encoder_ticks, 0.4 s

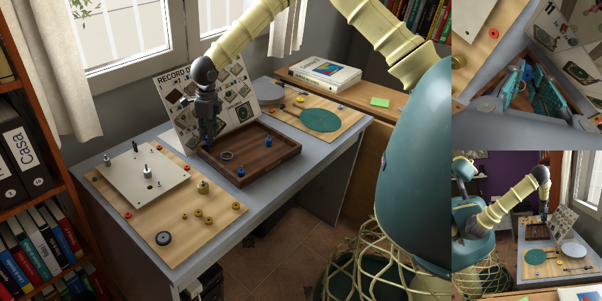R joints 128 21 42 101 -55 -58 53, 747 -65 102, 0 0 -100, 1 -100 0, 19. Torso joints 480. Base. Camera 383 780 734, 26 -75 -61, -95 -33 -1
3507,2284,2526,3193,1425,1393,2653,19,480,0,0,2048

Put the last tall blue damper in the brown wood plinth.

3490,2283,2525,3192,1409,1405,2661,0,480,0,0,2048
